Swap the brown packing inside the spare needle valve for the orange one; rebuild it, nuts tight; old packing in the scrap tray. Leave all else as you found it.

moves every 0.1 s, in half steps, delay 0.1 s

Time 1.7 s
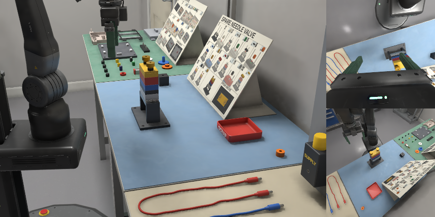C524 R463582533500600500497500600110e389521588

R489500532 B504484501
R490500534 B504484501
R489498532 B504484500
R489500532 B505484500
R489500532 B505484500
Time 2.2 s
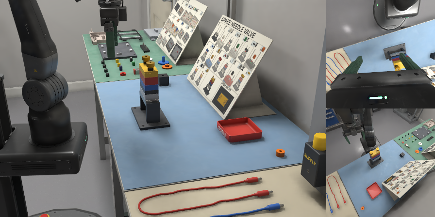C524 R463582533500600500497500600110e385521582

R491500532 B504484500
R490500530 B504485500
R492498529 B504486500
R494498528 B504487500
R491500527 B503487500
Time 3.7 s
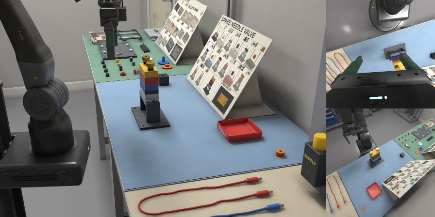C524 R463582533500600500496500600110e376524564

R501500502
hold
hold
hold
B501496500
B505484500
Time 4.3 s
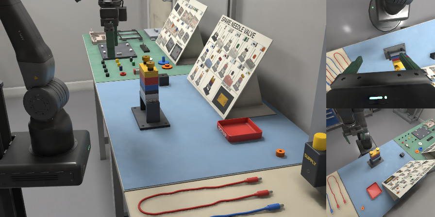C524 R463582533500600500496500600110e376524564

B510469500
B514457501
B516453501
B515456501
B511465500
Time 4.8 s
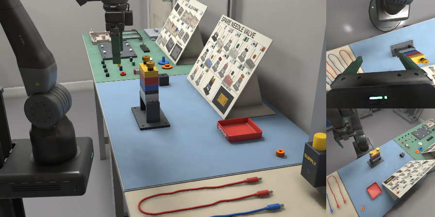C524 R469582516500600500496500600110e383524547

B506480500
hold
hold
hold
hold
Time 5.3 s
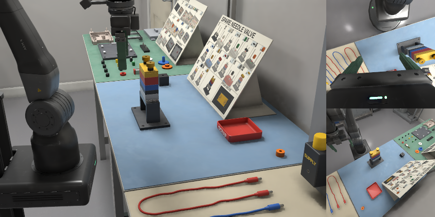C524 R473582508500600500496500600110e386524537

hold
hold
hold
R504500509500500500497
R507500519500498500491
R511500532500496500500
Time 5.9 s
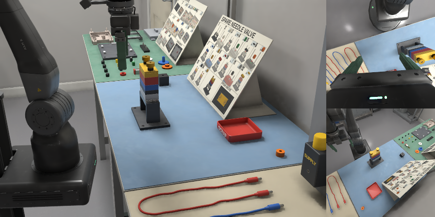C524 R473582508500600500496500600110e386524537

R515500544500494500481
R521500558500492500500
R526500571500492500489
R527500580502490499500
R527502584502490499489
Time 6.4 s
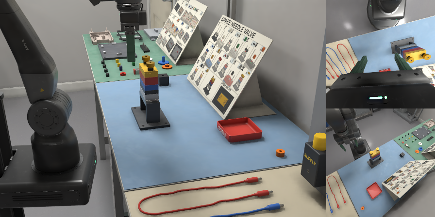C524 R478582521500600499491500600080e387524532

R529504585502490499500
R531506584502490499489
R529510579502492499500
R524516568501492502492
R520526550
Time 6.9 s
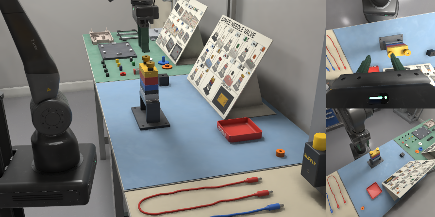C524 R486583543500600500482500598058e395522527

R513532534502496499500
R505526519
R504516509
R501508504
R500502500500500500503
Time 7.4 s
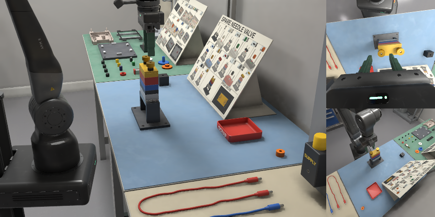C524 R489589552500600500478500598050e401521528

hold
hold
R500500500500500500495
hold
hold
R500504500500500500485
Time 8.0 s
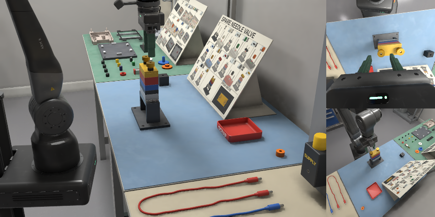C524 R489590552500600500478500598053e401521528

R501508502
R501516502
R501522502
R503528503
R503530501
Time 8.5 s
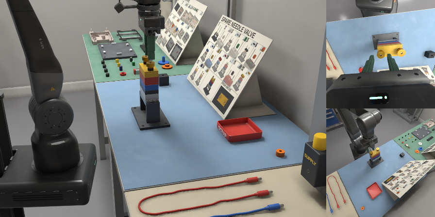C524 R489593552500600500478500598038e401521528

R501528502
R500522500
R500516500
R499510498
hold
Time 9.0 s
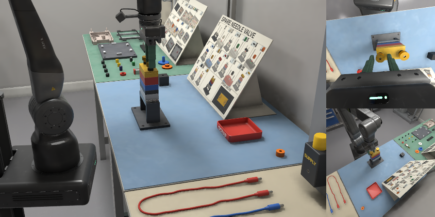C524 R489600553500600500478500598038e403521529

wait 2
R500500500500500500496
R499502498
hold
R499500498500500500506
hold
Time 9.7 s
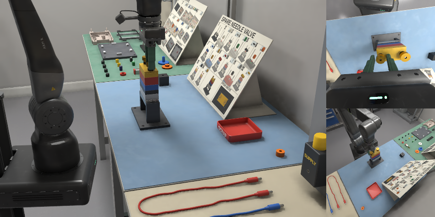C524 R489601552500600500479500598034e403521529

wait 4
R500500500500500500496
hold
hold
R500500500500500500496
hold
R500500500500500500496
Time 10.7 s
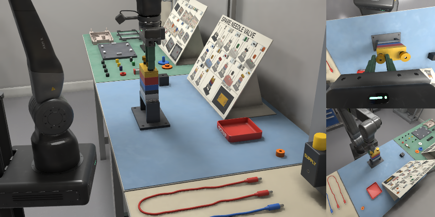C524 R489601552500600500478500598027e403521529

hold
R500500500500500500496
R500500500500500500505
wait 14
R500500500500492500500
R500500500500480500500
R500500500500472500500
R500500500502468499500
R500500500502468499500
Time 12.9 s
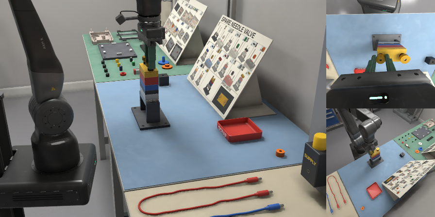C524 R489601552500600500467500594026e403521529

R500498500500468500500
R500498500500468500500
R500498500500470500500
R500498500500470500500
R500498500500468500500
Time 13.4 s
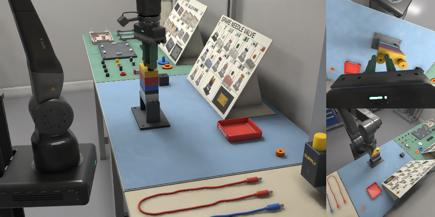C524 R489600552500600500441500581026e403521529

R500498500500468500500
R500498500500470500500
R500498500500470500500
R500498500500470500500
R500498500500470500500
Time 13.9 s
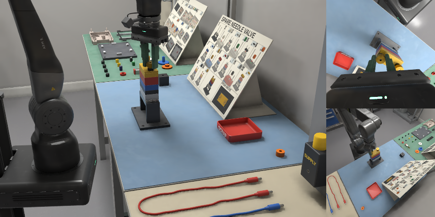C524 R489600552500600500420500560026e403521529

R500498500500468500500
R500498500500468500500
R500498500500470500500
R500498500500478500500
R500498500500488500500
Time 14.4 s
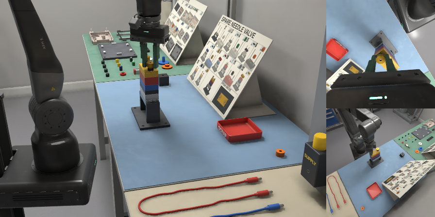C524 R489600552500600500406500535026e403521529

hold
hold
R500498500500496500500
R500498500500468500500
R500498500500440500500
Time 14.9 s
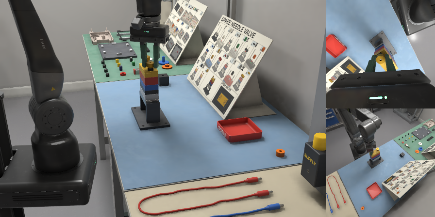C524 R489600552500600500404500528026e403521529

R500498500500426500500
R500498500500422500500
R500498500500422500500
R500498500500424500500
R500498500500424500500
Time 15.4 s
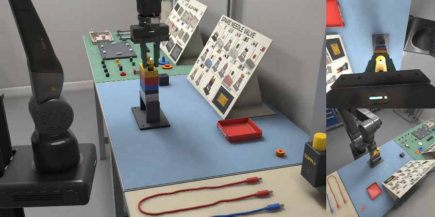C524 R490600552500600500407500464026e403521529

R500498500500422500500
R500498500500422500500
R500498500500422500500
R500498500500422500500
R500498500500428500500
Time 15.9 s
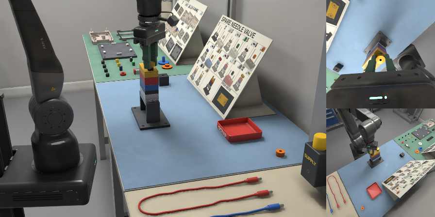C524 R490600552500600500454500411026e403521529

R500498500500456500500
R500498500500484500500
hold
hold
R500500500
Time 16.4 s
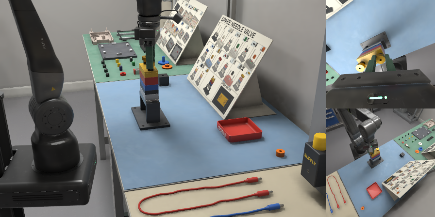C524 R490600553500600500487500401026e403521529

R500498500
hold
R500500500
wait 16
R500500500500500500515
hold
hold
hold
hold
hold
hold
hold
hold
hold
hold
hold
hold
hold
R500500500500510500500
R500500500500534500500
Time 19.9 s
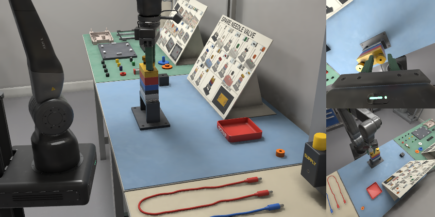C524 R490600553500600500487500401041e403521529

R500500500500554500500
R499500498500560500500
R499500498500560500500
R498498501500562500500
R498498501500562500500
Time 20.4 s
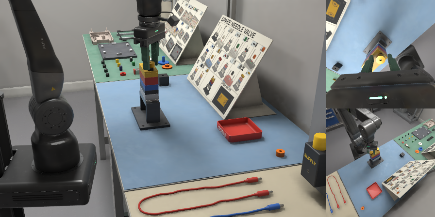C524 R490601552500600500445500416041e403521529

R500500500500562500500
R502500499500562500500
R500500500500562500500
R500500500500560500500
R499500498500560500500
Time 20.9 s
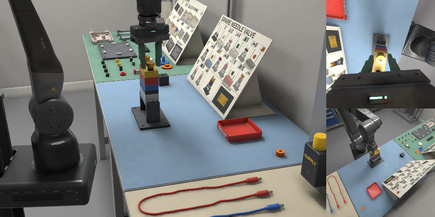C524 R490600552500600500408500461041e403521529

R500500500500562500500
R500500500500562500500
R500500500500562500500
R500500500500562500500
R500500500500560500500
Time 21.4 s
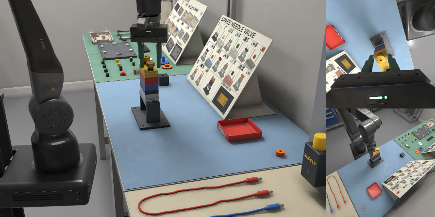C524 R489600552500600500402500518041e403521529

R500500500500560500500
R500500500501562502500
R500498500501562502500
R500498500500562500500
R500500500500562500500
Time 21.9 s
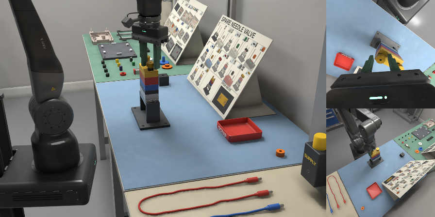C524 R489600553499600500427499569041e403521529

R499500498500560500500
R499500498500560500500
R500500500500562500500
R500500500500562500500
R500500500500562500500
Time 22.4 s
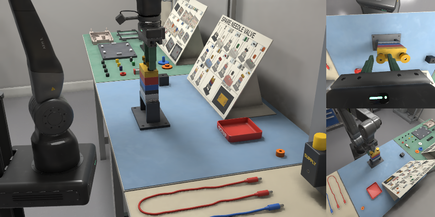C524 R489600552500600500477500597041e403521529

R500500500500552500500
R500500500500528500500
hold
hold
hold
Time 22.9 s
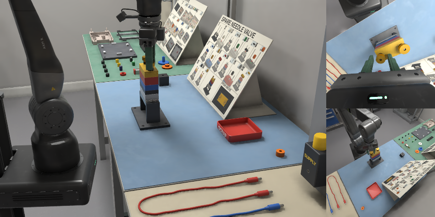C524 R489600553500600500513500599041e403521529

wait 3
R500500500500500500496
hold
hold
R500500500500500500496
R500500500500500500496
R500500500500500500496
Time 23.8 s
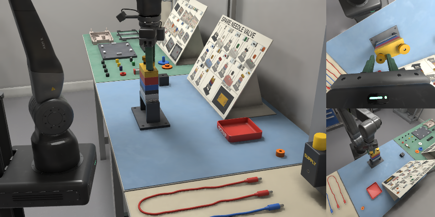C524 R489601553500600500513500599033e403521529

R500498500500500500496
R500498500500500500496
R500500500500500500496
R500500500500500500496
hold
R498500501500500500496
hold
R500500500500500500505
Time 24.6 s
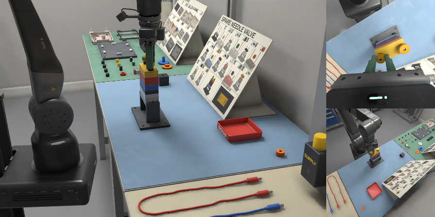C524 R489600553500600500513500599026e403521529

hold
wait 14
R500500500500488500500
R500500500500456500500
R500500500500432500500
R498500501500422500500
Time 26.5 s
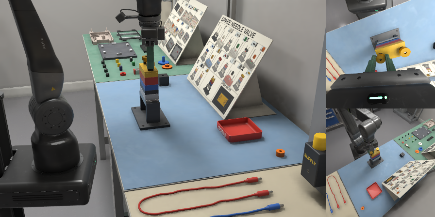C524 R489600553500600500491500600026e403521529

R498500501500420500500
R498500501500420500500
R500500500500420500500
R500500500500420500500
R500500500500422500500
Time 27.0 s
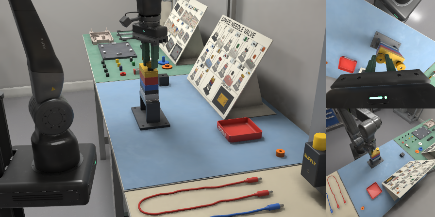C524 R489600553500600500426500567026e403521529

R500500500500422500500
R500500500500420500500
R500500500500420500500
R500500500500420500500
R500500500500420500500
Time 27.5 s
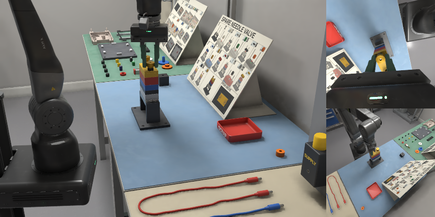C524 R489600553500600500400500499026e403521529

R500500500500420500500
R500500500500420500500
R500500500500422500500
R500500500500422500500
R500500500500420500500
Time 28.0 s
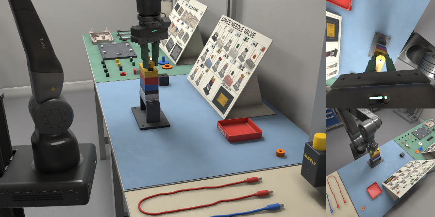C524 R489600553500600500427500431026e403521529

R500500500500420500500
R500500500500420500500
R500500500500432500500
R500500500500464500500
R500500500500490500500
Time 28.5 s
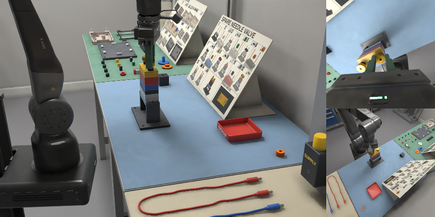C524 R489600553500600500486500401026e403521529

hold
hold
hold
hold
R500498500
hold
R500500500
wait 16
R500500500500500500515
hold
hold
hold
hold
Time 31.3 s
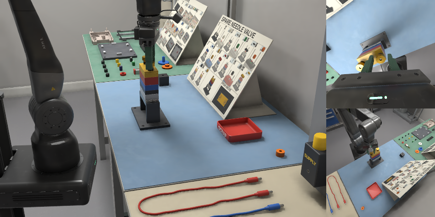C524 R489600553500600500487500401041e403521529

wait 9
R500500500500508500500
R500500500500530500500
R500500500500552500500
R500500500500560500500
R499500498500562500500
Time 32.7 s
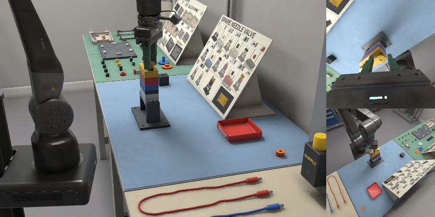C524 R490600553500600500461500408041e403521529

R499500498500562500500
R500498500500562500500
R500498500500562500500
R500500500500562500500
R500500500500562500500
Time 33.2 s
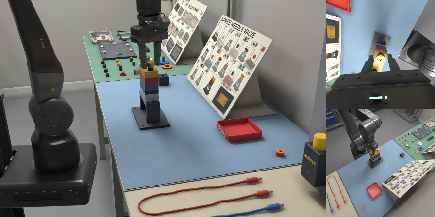C524 R489600552500600500417500444041e402521529

R500500500500560500500
R500500500500560500500
R500500500500562500500
R500500500500562500500
R502500499500562500500
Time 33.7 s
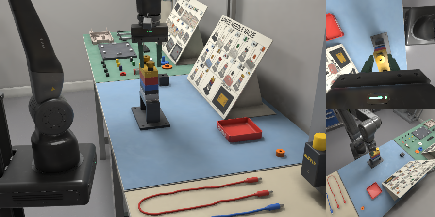C524 R489600552500600500400500499041e402521529

R500500500500562500500
R500500500500560500500
R499500498500560500500
R499500498500562500500
R500500500501562502500
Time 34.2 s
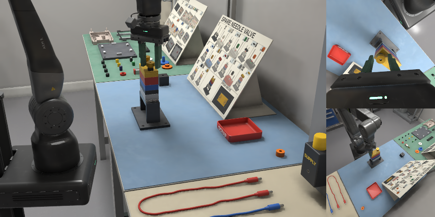C524 R489600552500600500416500554041e403521529

R498498501501562502500
R500500500500562500500
R500500500500560500500
R500500500500560500500
R500500500500562500500
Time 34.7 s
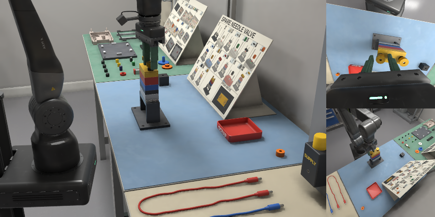C524 R489600552499600500459499591041e403521529

R500500500500562500500
R500500500500562500500
R500500500500554500500
R500500500500530500500
hold
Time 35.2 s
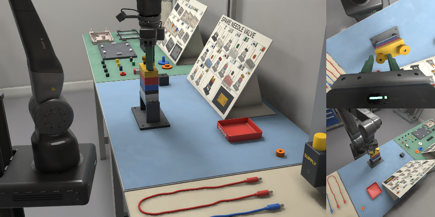C524 R489600553500600500511500599041e403521529

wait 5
R500498500500500500496
hold
hold
hold
R500500500500500500496
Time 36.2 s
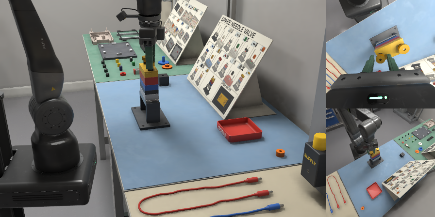C524 R489600553500600500512500599037e403521529

hold
R500500500500500500496
hold
R499500498500500500496
hold
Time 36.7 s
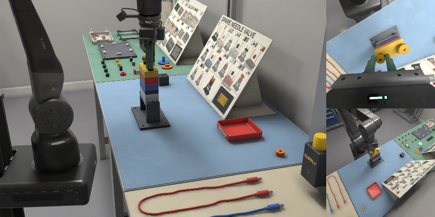C524 R489600553500600500512500599029e403521529

R500500500500500500496
hold
R500500500500500500496
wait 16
R500500500500490500500
R500500500500460500500
R500500500500434500500
R500500500500422500500
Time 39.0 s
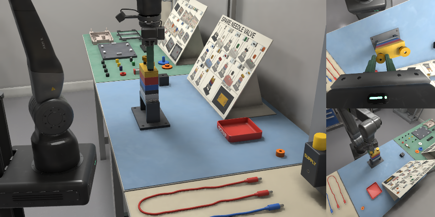C524 R489600553500600500493500600026e403521529

R500500500500420500500
R500500500500420500500
R500500500500422500500
R500500500500422500500
R500500500500420500500
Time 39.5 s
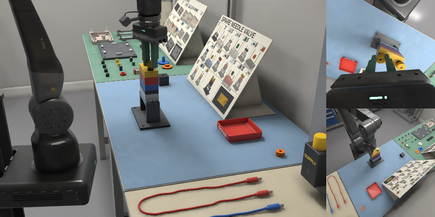C524 R489600552500600500427500569026e403521529

R500500500500420500500
R500500500500420500500
R500500500500420500500
R500500500500420500500
R500500500500422500500
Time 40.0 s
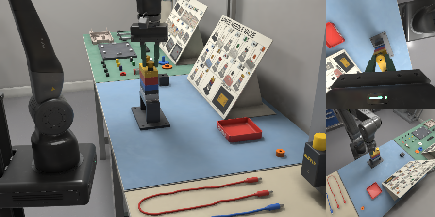C524 R489600552500600500400500500026e403521529

R500500500500422500500
R500500500500420500500
R500500500500420500500
R500500500500420500500
R500500500500420500500
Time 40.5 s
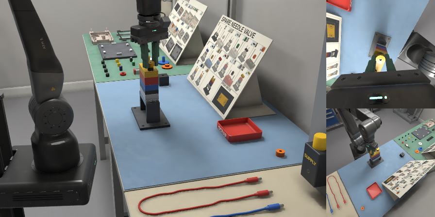C524 R490600552500600500426500432026e403521529

R500500500500420500500
R500500500500422500500
R500500500500432500500
R500500500500460500500
hold
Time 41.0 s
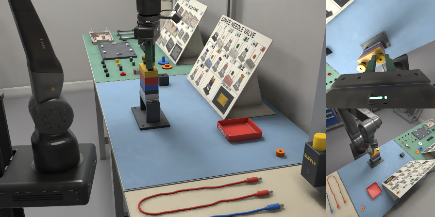C524 R490600553500600500485500401026e402521529

hold
hold
hold
R500498500
hold
R500500500
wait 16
R500500500500500500515
hold
hold
hold
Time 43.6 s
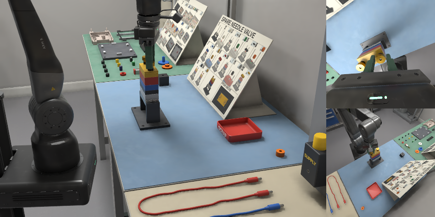C524 R490600553500600500487500401041e402521529

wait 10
R500500500500508500500
R500500500500530500500
R500500500500552500500
R499500498500560500500
R499500498500562500500
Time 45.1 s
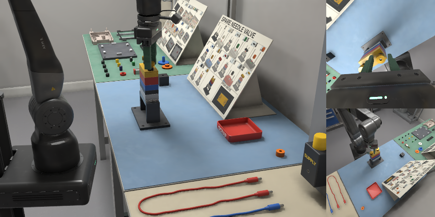C524 R490600553500600500467500406041e403521529

R500498500500562500500
R500498500500562500500
R500500500500562500500
R500500500500562500500
R500500500500560500500
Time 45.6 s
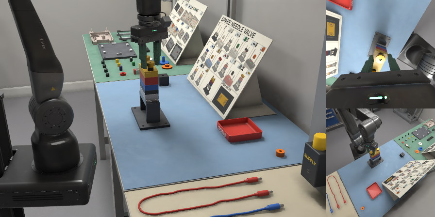C524 R489600552500600500420500440041e402521529

R500500500500560500500
R499500498500562500500
R499500498500562500500
R500500500500562500500
R501500502500562500500
